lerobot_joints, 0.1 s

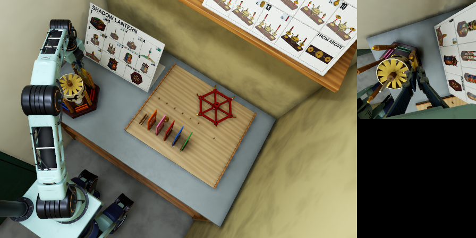R joints -34 44 2 69 -2 68 -53, 528 348 184, 0 -1 -100, 100 -2 0, 4. Torso joints 376. Base. Camera 156 -275 1321, 34 9 -93, 53 -84 12
{"j1.pos": -34.3, "j2.pos": 43.7, "j3.pos": 1.7, "j4.pos": 69.0, "j5.pos": -2.0, "j6.pos": 67.8, "j7.pos": -52.7, "grip.pos": 3, "t1.pos": 375.8, "forward.pos": 0.0, "left.pos": 0.0, "turn_left.pos": 0.0}

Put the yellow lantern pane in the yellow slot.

{"j1.pos": -34.4, "j2.pos": 44.1, "j3.pos": 1.8, "j4.pos": 69.2, "j5.pos": -2.0, "j6.pos": 67.2, "j7.pos": -52.6, "grip.pos": 0, "t1.pos": 375.8, "forward.pos": 0.0, "left.pos": -0.1, "turn_left.pos": 0.0}
